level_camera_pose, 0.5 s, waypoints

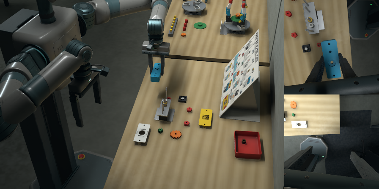R -241 970 1114, 0 100 0, -40 0 -92, 128. L 18 1185 1644, 0 100 0, -98 0 22, 43. Base. Camera 1333, -3 63 78, 100 5 0
R440743528500600500460500408128 L505796661500600500402500522043 B500500500

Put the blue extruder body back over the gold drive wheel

L510788631500600500402500522031
